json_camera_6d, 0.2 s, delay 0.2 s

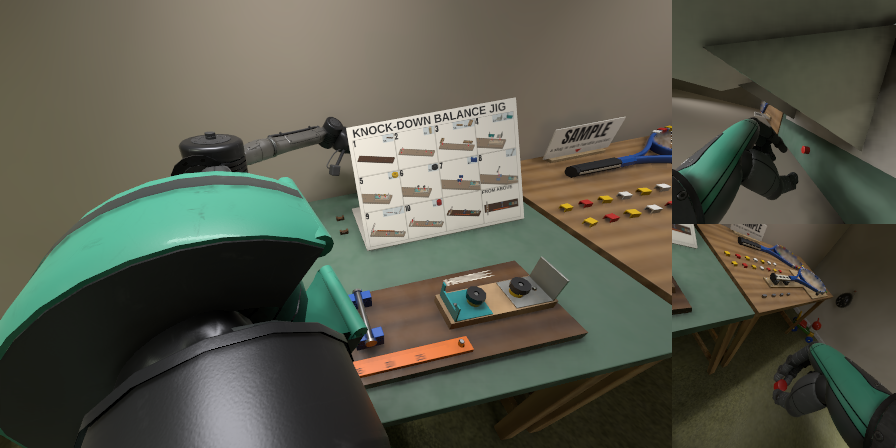R 441 237 91, 12 77 63, 82 -43 37, 10, tips 15 33 124, 24 57 126, 6 60 125, -10 41 61, -21 40 55. L 161 -162 745, 46 34 82, -88 2 48, 20, tips 15 -22 124, 15 -71 125, 6 -44 74, -10 -40 66, -21 -39 60. Base. Head 66 36. Camera 447, -12 -77 -63
{"right": {"position": [0.441, 0.237, 0.091], "rotation": [-0.560, -0.469, 0.683, 0.820, -0.433, 0.374], "gripper": 0.010, "thumb": [0.015, 0.033, 0.124], "index": [0.024, 0.057, 0.126], "middle": [0.006, 0.060, 0.125], "ring": [-0.010, 0.041, 0.061], "little": [-0.021, 0.040, 0.055]}, "left": {"position": [0.161, -0.162, 0.745], "rotation": [-0.152, 0.940, -0.307, -0.876, 0.016, 0.483], "gripper": 0.020, "thumb": [0.015, -0.022, 0.124], "index": [0.015, -0.071, 0.125], "middle": [0.006, -0.044, 0.074], "ring": [-0.010, -0.040, 0.066], "little": [-0.021, -0.039, 0.060]}, "base": [0.000, 0.000, 0.000], "head": [1.153, 0.627]}

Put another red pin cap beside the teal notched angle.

{"right": {"position": [0.441, 0.236, 0.091], "rotation": [-0.560, -0.469, 0.683, 0.820, -0.433, 0.375], "gripper": 0.000, "thumb": [0.016, 0.037, 0.123], "index": [0.023, 0.055, 0.125], "middle": [0.006, 0.058, 0.125], "ring": [-0.010, 0.041, 0.061], "little": [-0.021, 0.040, 0.055]}, "left": {"position": [0.183, -0.160, 0.750], "rotation": [-0.151, 0.940, -0.306, -0.876, 0.016, 0.482], "gripper": 0.021, "thumb": [0.015, -0.022, 0.124], "index": [0.015, -0.071, 0.125], "middle": [0.006, -0.044, 0.075], "ring": [-0.010, -0.040, 0.067], "little": [-0.021, -0.039, 0.060]}, "base": [0.000, 0.000, 0.000], "head": [1.152, 0.627]}
